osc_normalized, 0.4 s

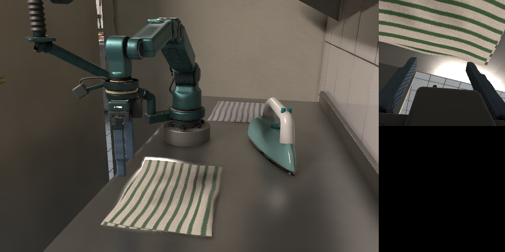R 235 -304 82, 1 -1 -100, 83 -56 2, 80. Camera 867 -557 379, -80 52 -31, 55 84 0

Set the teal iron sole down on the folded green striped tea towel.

[-0.074, 0.187, 0.334, 0.017, 0.011, -0.259, -1.00]
